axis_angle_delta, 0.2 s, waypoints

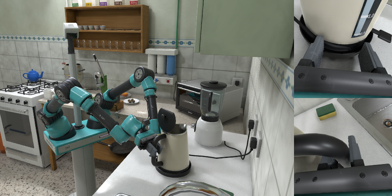R 894 -9 145, 94 2 -35, 4 -100 4, 23. L 806 164 34, 74 -61 -29, -64 -77 0, 70. Camera 1522 -588 667, -73 61 -31, 64 77 1

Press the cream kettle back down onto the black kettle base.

right position: 0.3 -0.1 -0.5; rotation: 0.41 -0.18 0.90 1.1; gripper: 0.0
left position: -0.1 -0.3 -0.1; rotation: -0.18 0.40 -0.90 0.3
